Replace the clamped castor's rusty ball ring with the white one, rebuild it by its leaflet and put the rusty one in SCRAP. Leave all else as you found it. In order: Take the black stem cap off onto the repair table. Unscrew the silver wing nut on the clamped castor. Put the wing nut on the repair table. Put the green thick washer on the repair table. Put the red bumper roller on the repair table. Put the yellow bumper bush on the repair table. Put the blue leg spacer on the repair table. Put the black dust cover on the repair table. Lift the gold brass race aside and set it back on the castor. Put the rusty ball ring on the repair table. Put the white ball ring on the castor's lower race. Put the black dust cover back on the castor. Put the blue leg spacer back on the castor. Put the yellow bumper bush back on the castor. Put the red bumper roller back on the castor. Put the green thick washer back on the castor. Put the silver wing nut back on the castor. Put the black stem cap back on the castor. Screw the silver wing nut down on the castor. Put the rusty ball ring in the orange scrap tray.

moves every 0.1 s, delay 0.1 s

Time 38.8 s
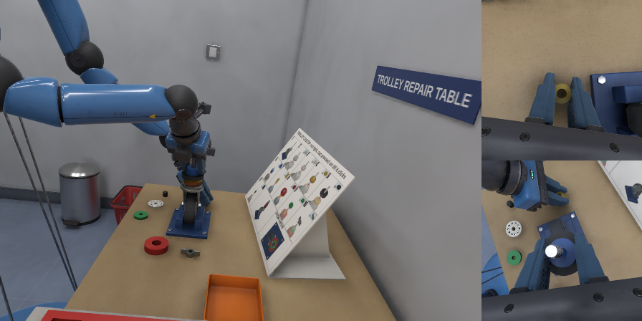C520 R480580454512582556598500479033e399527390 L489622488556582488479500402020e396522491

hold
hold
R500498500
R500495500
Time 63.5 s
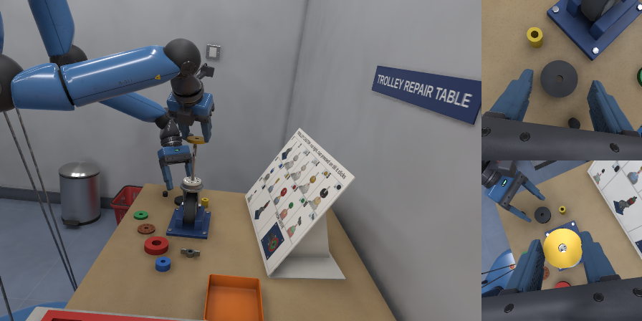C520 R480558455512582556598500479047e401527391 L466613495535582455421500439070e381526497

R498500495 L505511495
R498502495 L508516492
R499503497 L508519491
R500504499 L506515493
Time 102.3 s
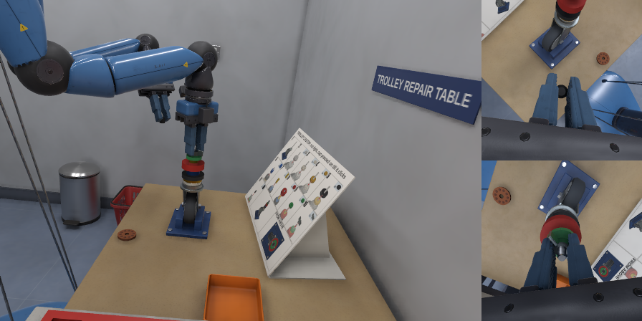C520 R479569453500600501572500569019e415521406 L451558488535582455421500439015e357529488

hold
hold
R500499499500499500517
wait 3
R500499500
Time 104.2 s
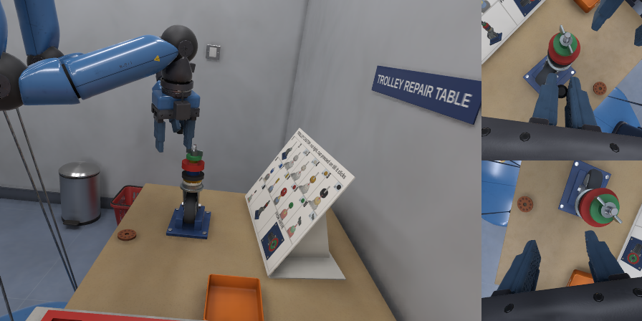C520 R465565435497598520589493546058e394528388 L470559464535582455421500439015e373528489

R473542495511517503500 L521500473
R475545500511517503500 L516499479
R476545501511518503500 L511499484
R475544500512518503500 L507500490
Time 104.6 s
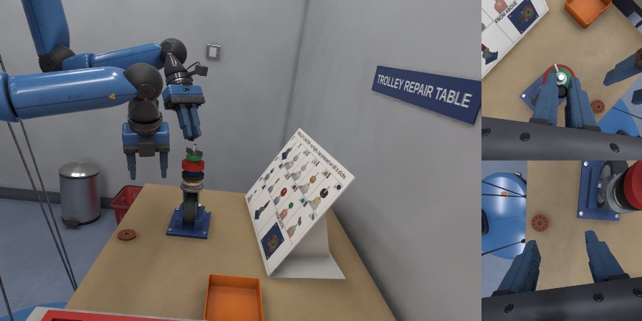C520 R454581432499594535597493522058e381529382 L478559454535582455421500439015e379527487

R475543500512517503500 L505500494
R480544500511517502500
R486545500510517502500
R492537500508513502500
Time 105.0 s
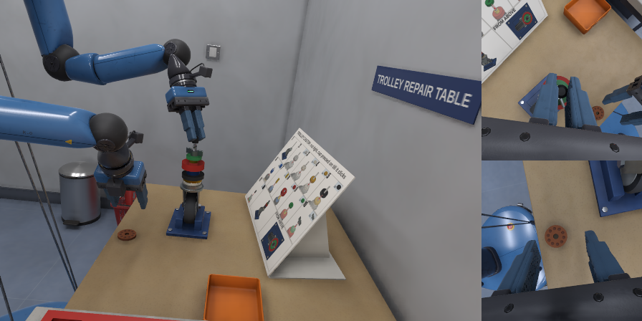C520 R443603432507586551600497491058e367527378 L480559451535582455421500439015e382526486

R498526500506509501500
R501513501503505500500
R500504500
hold
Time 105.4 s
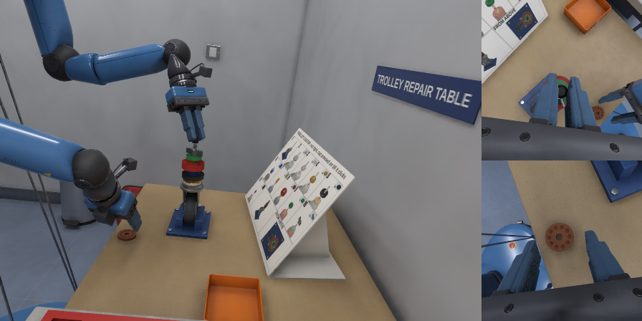C520 R442613432512582556598500479058e368527379 L480559451535582455421500439015e382526486

L499500500
hold
hold
R500501507 L500501500
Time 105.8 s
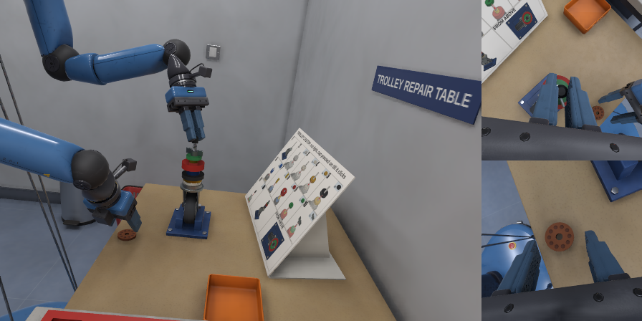C520 R442613432512582556598500479058e368527379 L480559451535582455421500439015e382526486

R500504513 L500502500
R499509513 L500502500
R499515511 L500502501
R501517509 L500504501
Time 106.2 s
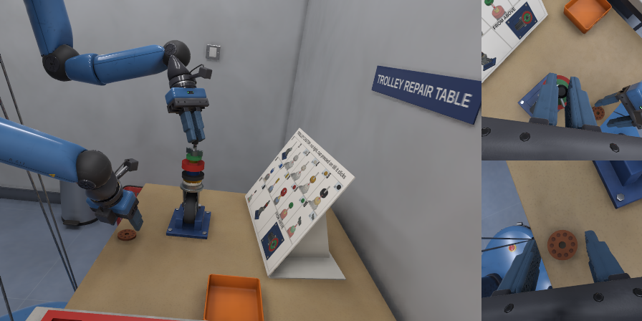C520 R442615436512582556598500479058e370528378 L480560451535582455421500439015e381526486

R501516506 L500505500
R500509503 L500506499
L500506499
hold
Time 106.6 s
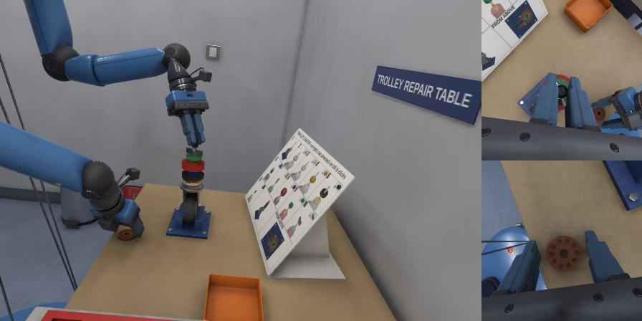C520 R442622439512582556598500479058e375528379 L480562451535582455421500439015e381526486

L499503500
R501500500
hold
hold
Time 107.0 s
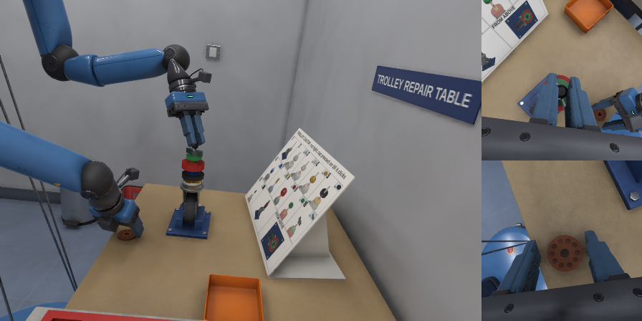C520 R442622439512582556598500479058e375528379 L480562451536582455421501438015e381526486

hold
R500501500500500500460 L500505500
R500503500500500500460 L500507500
R501503500500500500460 L500507500
R501501500500500501460
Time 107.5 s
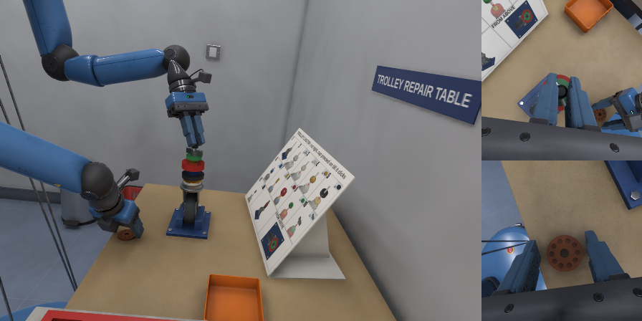C520 R442622439512582556598500479054e375528380 L480562451536582455421500438015e381526486

R501500499500500501490 L500503500
R501500500500500500490 L499500500
R500500500500500500490 L499499500
R500499500 L499498499
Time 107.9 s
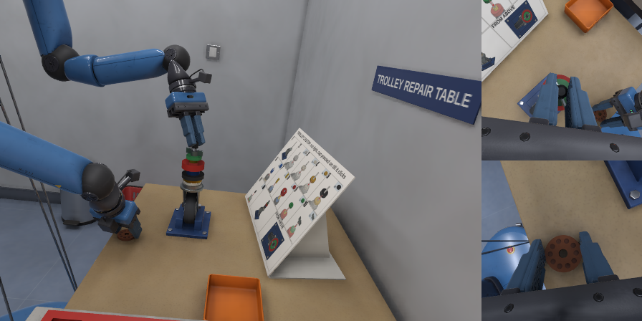C520 R442622439512582556598500479044e375528380 L480562451535582455421500439015e381526486

R499490500
R501478500
R504467497
R509461492500501500500
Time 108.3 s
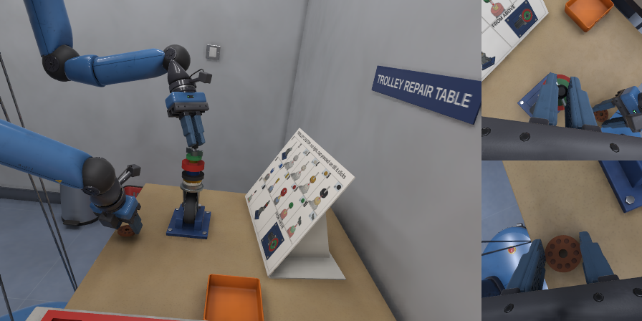C520 R442618439512582556598500479044e373528379 L480562451535582455421500438015e381526486

R519469485500507500500
R529481478500513500500
R535491473500516500500
R537496471500517500500
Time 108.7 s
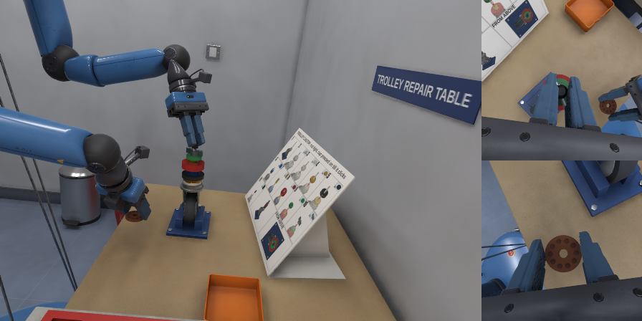C520 R451605433517582555595500469044e369528379 L480562451535582456421501438015e381526486

R537499470500518499500
R537499469500518499500
R537499469499517500500
R537500469499517500500
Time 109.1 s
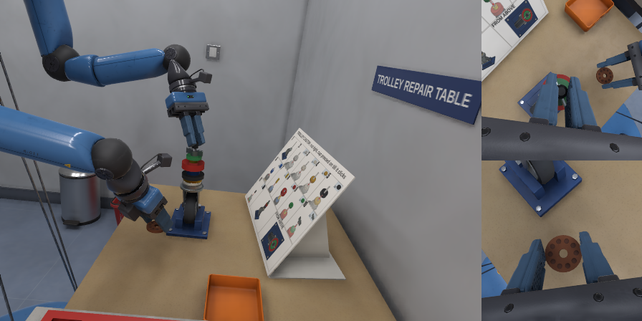C520 R468604420531581549584501445044e375528382 L480562451535582456421500439015e381526486

R537500468499518500500
R537499468500518500500
R537498468500518499500
R536498468499518499500
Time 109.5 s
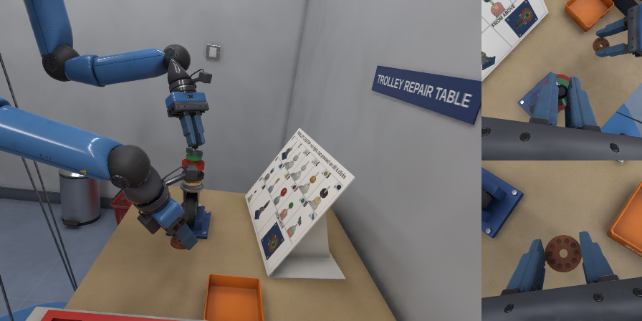C520 R487603405544582538564501423044e387529384 L480562451535582456421500438015e381526486

R537498468499518500500
R538498468500517500500
R537497468500517500500
R534496470499517500500
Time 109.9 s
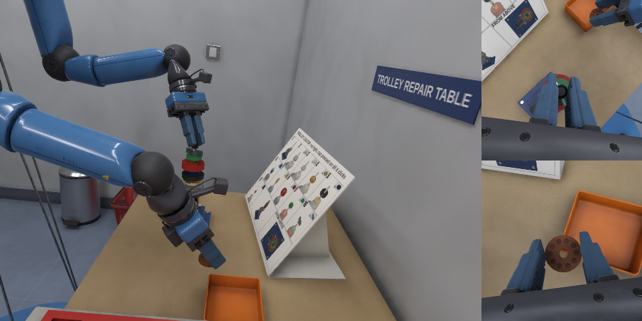C520 R502603393551582526544501410044e397528383 L480562451535582456421500438015e381526486

R526497477499513500500
R517498484500509500500
R508498492
hold
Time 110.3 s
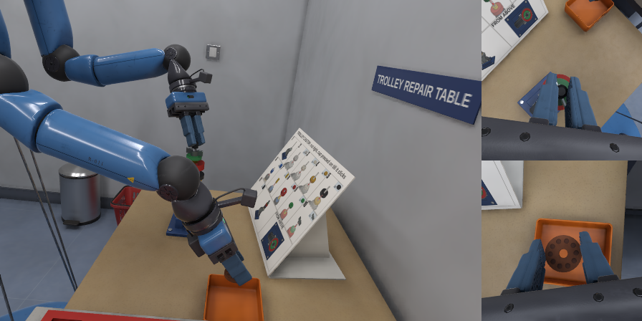C520 R514602383555582515525501403044e407526381 L480562451535582456421500438015e381526486

hold
hold
hold
R499500500
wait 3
R498509499 L499499499499500500514
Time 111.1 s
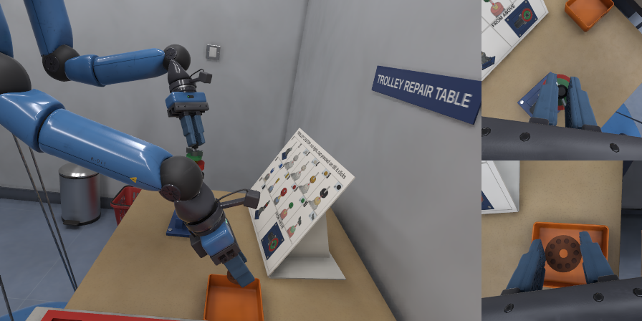C520 R515602383555582515525501403044e408526381 L480562451535582456421500438015e381526486

R497521498 L499500500499500500513
R498532498
R499539498
R499533498499501500500 L500500500
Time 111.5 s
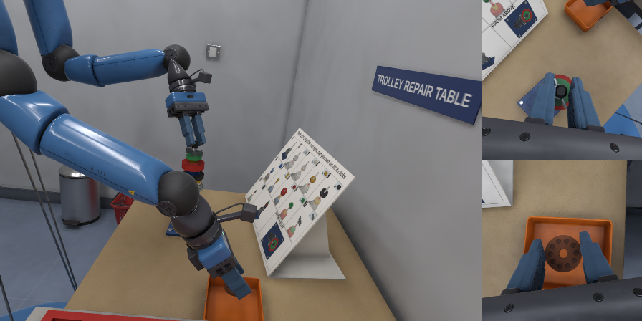C520 R514611382556582515525501403044e412524381 L480562451535582455421500438028e381526486

R499521499499501500515
R499510500500500500509
R499504500 L498498503
L493491508
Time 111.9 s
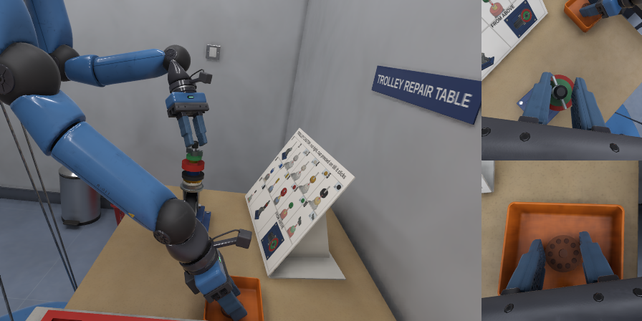C520 R514621382556582514524500403044e421521380 L480563451535582455421500438028e381526486

L488484515
L483477522
L480472527
R500498500 L478470530
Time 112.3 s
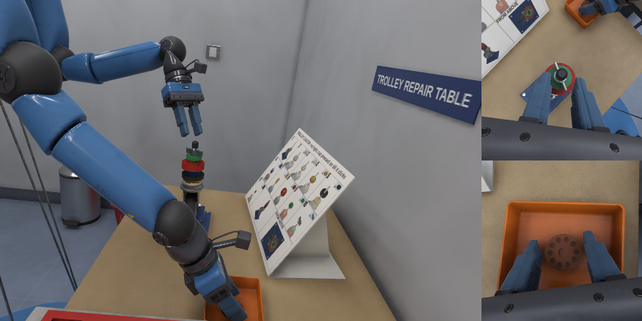C520 R514622382556582514524500403053e421521380 L475556457535582455421500438028e377527488

R501496501 L479470530
R500490501 L483476523
R500481500 L487484515
R497471499 L493492507
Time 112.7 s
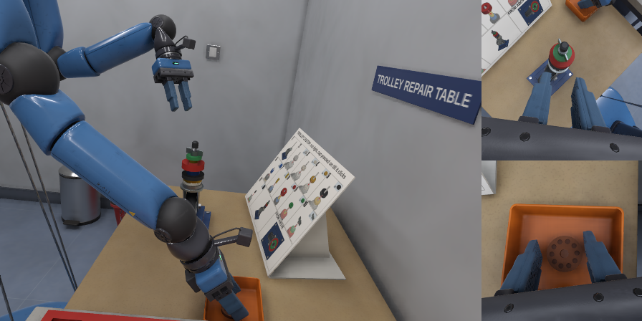C520 R514619382556582514524500403053e419522380 L466544469535582455421500438028e372528490

R495463499
R490461498
R486462498
R487472498
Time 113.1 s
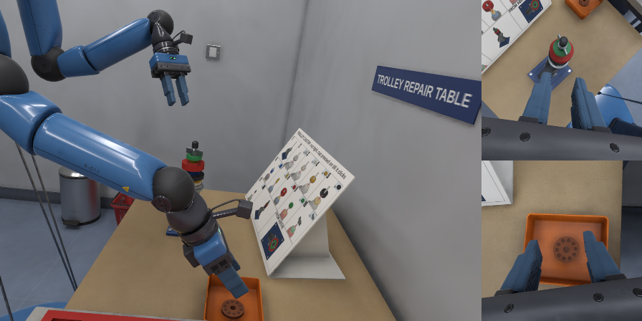C520 R511604381556582514524500403053e405526381 L464542471535582455421500438028e372528490

R492482498
R497491499
R499498500 L500500500
hold
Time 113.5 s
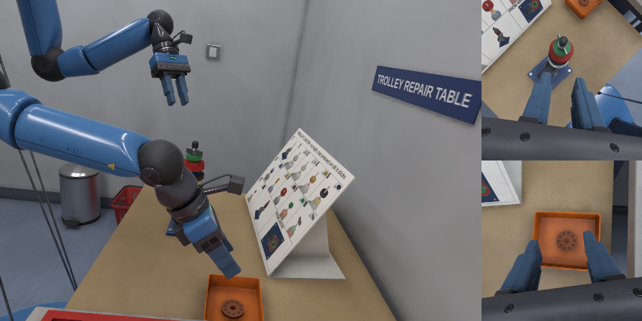C520 R507595381556582514524500403053e398528382 L464542471535582455421500438028e372528490

hold
hold
hold
hold
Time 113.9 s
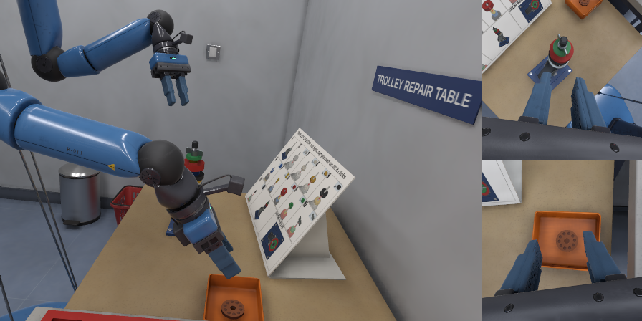C520 R507596381556582514524500403053e398528382 L464542471535582455421500438028e372528490

hold
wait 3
L499499501
hold
hold
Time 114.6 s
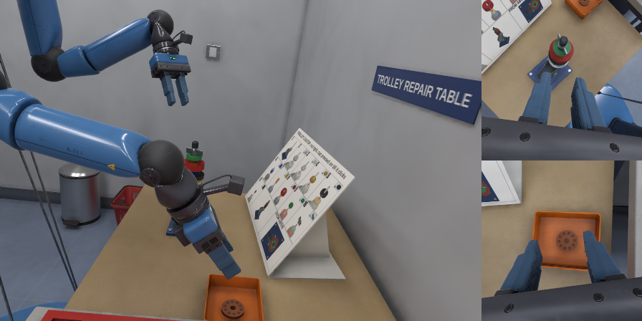C520 R507596381556582514524500403053e398528382 L464542471535582455421500438028e372528490

hold
hold
hold
hold
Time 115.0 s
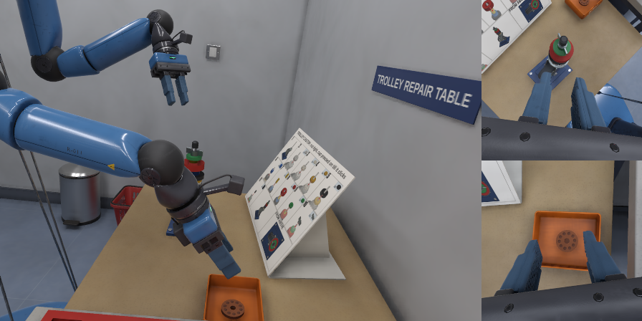C520 R507596381556582514524500403053e398528382 L464542471535582455421500438028e372528490

hold
hold
hold
hold
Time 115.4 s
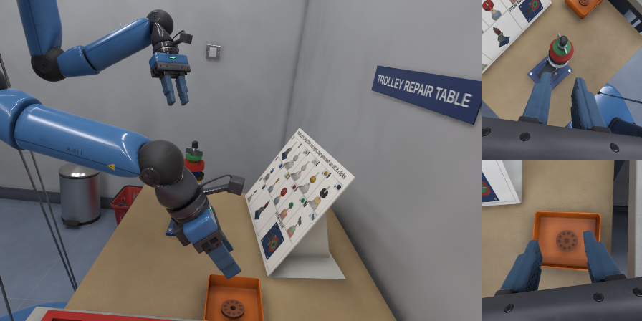C520 R507596381556582514524500403053e398528382 L464542471535582455421500438028e372528490

done
